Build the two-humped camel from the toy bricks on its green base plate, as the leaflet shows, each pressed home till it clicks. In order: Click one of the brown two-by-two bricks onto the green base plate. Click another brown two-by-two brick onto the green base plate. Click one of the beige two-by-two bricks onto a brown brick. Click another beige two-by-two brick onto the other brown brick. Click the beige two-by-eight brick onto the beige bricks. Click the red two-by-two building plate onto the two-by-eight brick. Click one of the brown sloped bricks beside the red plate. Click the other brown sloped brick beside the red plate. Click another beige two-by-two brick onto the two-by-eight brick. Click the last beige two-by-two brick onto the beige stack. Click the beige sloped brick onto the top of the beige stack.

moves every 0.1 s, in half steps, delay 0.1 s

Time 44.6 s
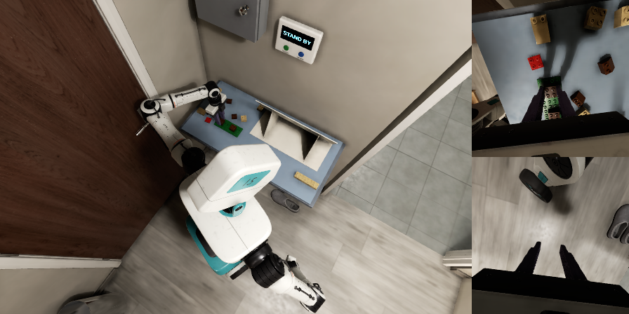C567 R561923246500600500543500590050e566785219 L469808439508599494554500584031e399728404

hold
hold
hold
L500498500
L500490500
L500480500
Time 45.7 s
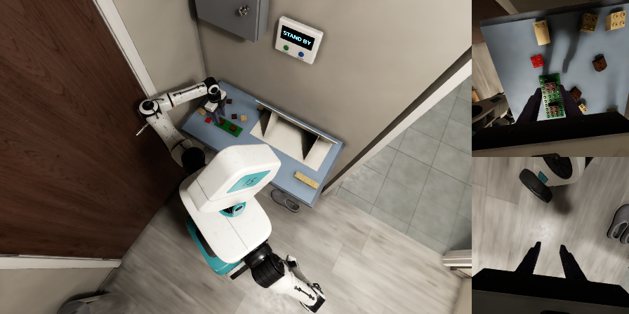C567 R561923246500600500543500590050e566785219 L469801438508599494554500584045e399728404

hold
L508500502500496500500
L516498504500492500500
L524498504501486502500
L526498505501480502500
L532496506501476502500
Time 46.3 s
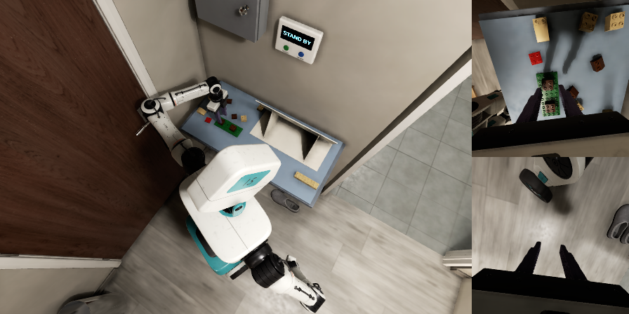C567 R561923246500600500543500590050e566785219 L472801439508600495548501588045e401729405

L536496506499472503500
L542498507499470503500
L543500509501470502505
L546502510501472502500
L549504508501472502500
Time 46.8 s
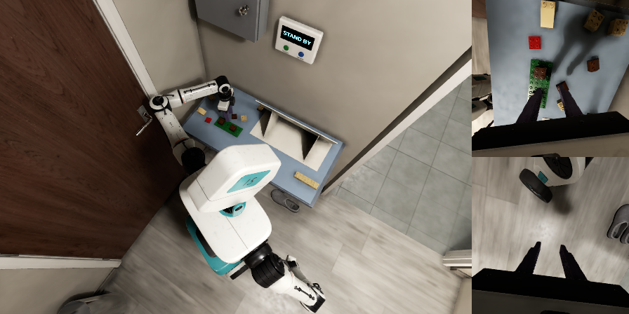C567 R561923246500600500543500590050e566785219 L482800441507600497524501597045e409730411

L551508507501472502500
L551510507501474502506
L547510504501478502500
L540510504501482502497
L533508504500486500500
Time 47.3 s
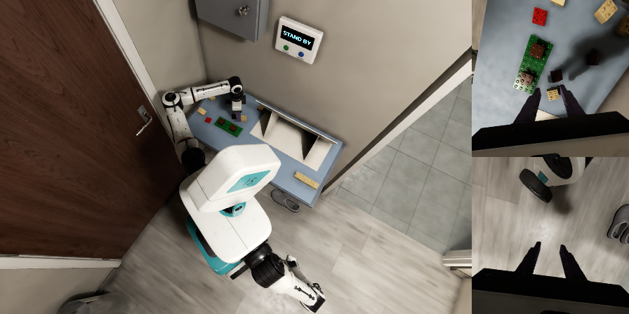C567 R561923246500600500543500590050e566785219 L496802443505600499499501600051e422732417

L524508502500490500500
L514504501
hold
hold
hold
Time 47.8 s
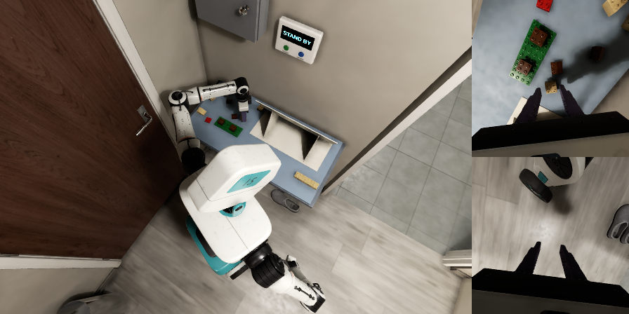C567 R561923246500600500543500590050e566785219 L501804443505600500491501600048e427733419

hold
L498506501
L498514504500500500503
L496522505
L498528501e500498500
L500526500502500499496
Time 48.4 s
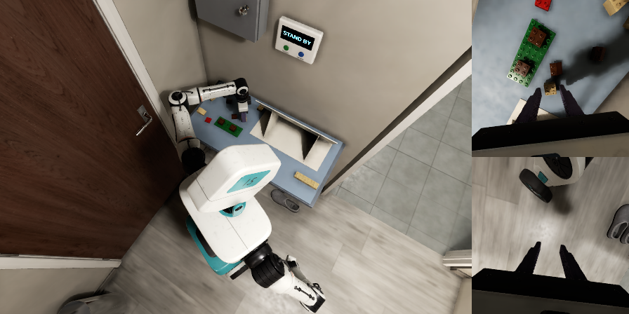C567 R561923246500600500543500590050e566785219 L501806444505600499491501600051e427734419

L502518499
L500510500
hold
L500500500
L499500498500500500460
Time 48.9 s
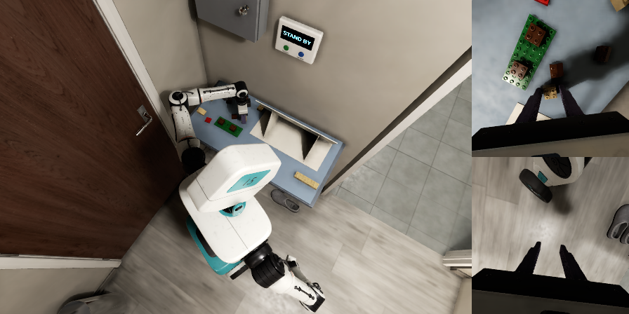C567 R561923246500600500543500590050e565785220 L501811444505600500491500600047e427734419

L500500500500500500460
L500500500500500500469
hold
hold
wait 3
L498490501500502500500
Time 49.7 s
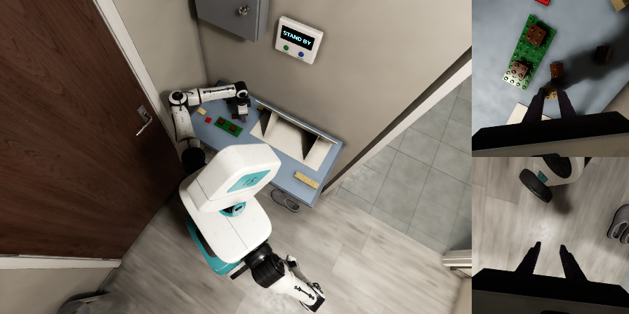C567 R561923246500600500543500590050e565785220 L501811444505600500491500600031e427734419

L497480499500504500500
L495476496500506500500
L494474494498508501500
L490474492498512501500
L487478487500518500500
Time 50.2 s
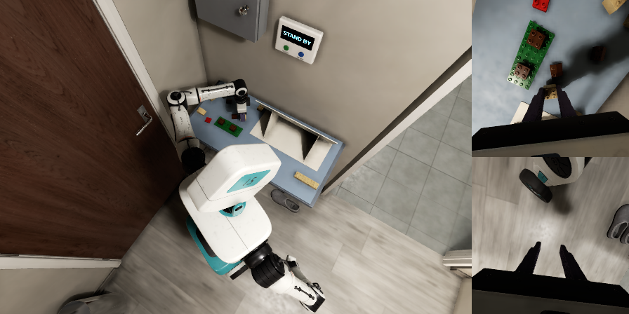C567 R561923246500600500543500590050e565785220 L500806443505600500495501600031e425733419

L482482483500524500500
L480486479500528500500
L478492476500530500500
L478496476498530501500
L477496477498530501500
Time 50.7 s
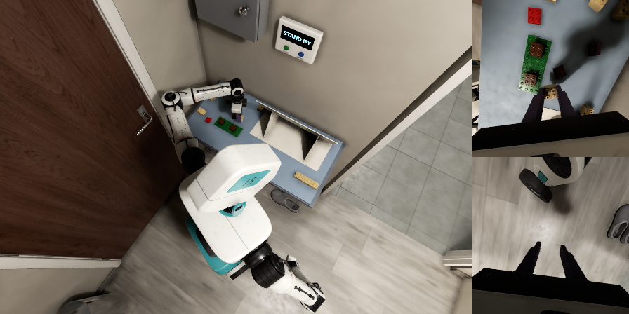C567 R561923246500600500543500590050e565785220 L495801438505600499519500598031e420731416

L477496477500530500500
L477498477500530500500
L478500479498530501500
L480502479498524501500
L482504483500516500500
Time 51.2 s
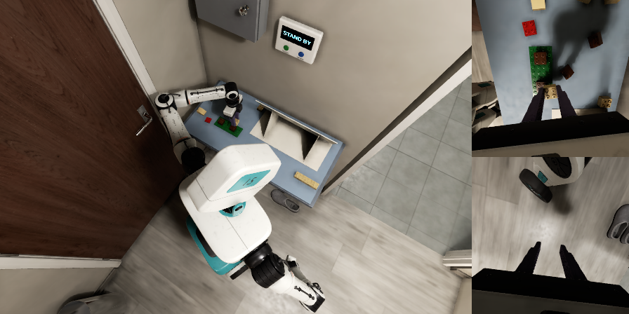C567 R561923246500600500543500590050e565785220 L489800432504600497546501589031e413730414

L485506483500510500500
L489506486500506500500
L495504491
hold
hold
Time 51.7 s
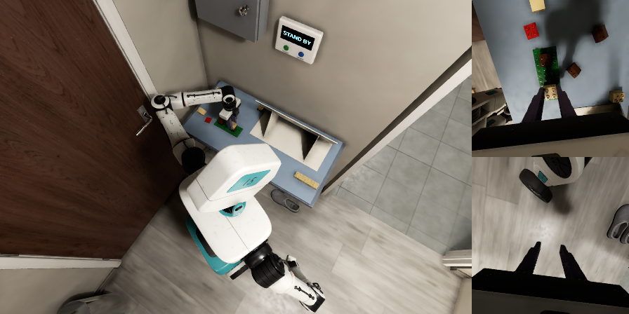C567 R561923246500600500543500590050e565785220 L485802428504600497554500584031e410730412

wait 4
L501502502
L503504501
L502506499
hold
L500504500
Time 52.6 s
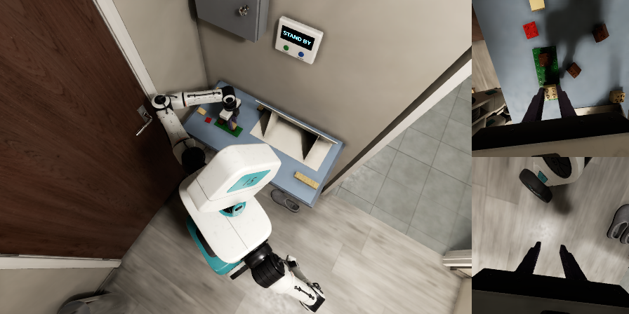C567 R561923246500600500543500590050e565785220 L486802428504600497554501584031e410730412

L500506500
L500508500
L500506500
hold
hold
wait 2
